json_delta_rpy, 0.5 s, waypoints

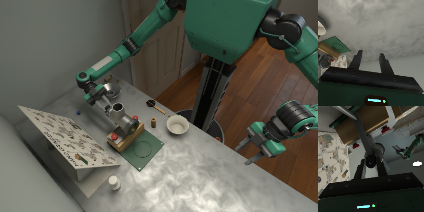R 608 -259 161, 11 97 -22, -94 17 28, 27. L 482 354 263, 40 -22 -89, 53 85 3, 46. Base. Camera 889 285 864, -50 -39 -77, -63 77 2

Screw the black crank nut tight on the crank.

{"right": {"position": {"x": 1.0, "y": -0.6, "z": 0.9}, "rotation": {"roll": -0.4, "pitch": 55.2, "yaw": -15.1}, "grip": 0.00}, "left": {"position": {"x": 0.1, "y": 0.1, "z": -0.1}}, "base": {"forward": 0.1, "left": 0.0, "turn_left": 0.0}}
